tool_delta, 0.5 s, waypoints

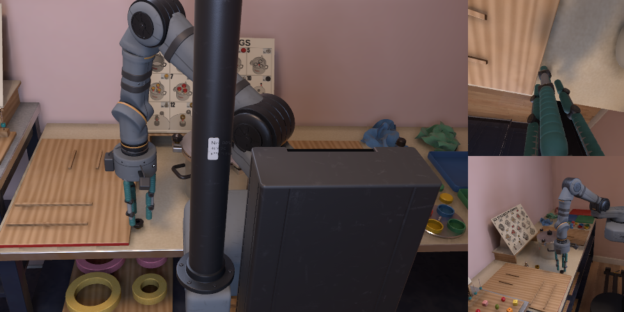R -192 820 981, 0 100 0, 42 0 91, 38. Base. Camera 864, 4 54 84, 100 -7 0

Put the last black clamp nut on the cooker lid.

R501500518500500500500 B500500500
